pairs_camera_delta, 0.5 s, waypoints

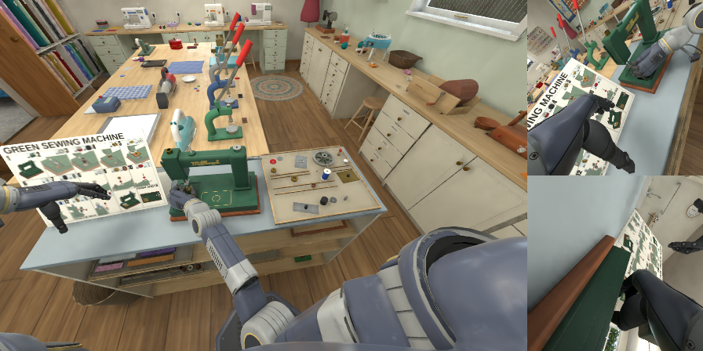R -296 54 686, -10 -50 86, -99 8 -7, 7, tips 15 31 124, 16 61 125, 7 45 63, -10 43 56, -22 42 51. L -507 103 501, 0 64 77, -45 68 -58, 96, tips 15 12 123, 21 -106 124, 4 -106 125, -13 -107 122, -28 -104 102. Base. Head -11 50. Camera 625, 0 -64 -76

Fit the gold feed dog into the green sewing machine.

R: position x=+2 y=+6 z=-9 grip=-7 thumb thumb_x=+0 thumb_y=+5 thumb_z=-1 index index_x=+0 index_y=-5 index_z=-1 middle middle_x=+0 middle_y=-1 middle_z=+2 ring ring_x=+0 ring_y=-1 ring_z=+2 little little_x=+1 little_y=-1 little_z=+2 | L: position x=+0 y=+0 z=+0 | base forward=+0 left=+0 turn_left=+0.0
